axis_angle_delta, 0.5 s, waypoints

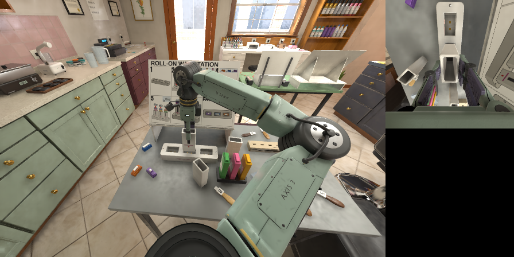R 657 14 159, 0 0 -100, 100 -9 0, 33. Base. Camera 241 0 537, 76 0 -65, 0 -100 0

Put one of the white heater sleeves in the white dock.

position: 0.0 0.0 -3.0; rotation: 0.93 -0.37 -0.02 0.1; gripper: 0.0
base: 0.0 0.0 0.0
